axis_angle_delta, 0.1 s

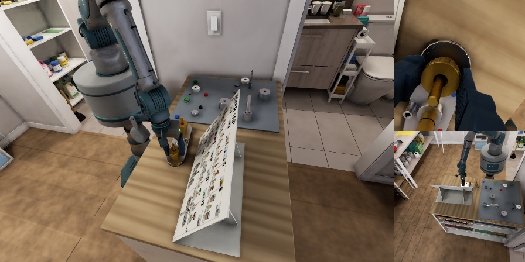R 427 -341 47, -1 0 -100, -99 -13 1, 43. Base. Camera 694 -761 615, -23 68 -70, 97 24 -8

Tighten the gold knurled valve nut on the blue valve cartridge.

position: 0.0 0.4 0.0; rotation: 0.01 0.01 -1.00 9.5; gripper: 3.4
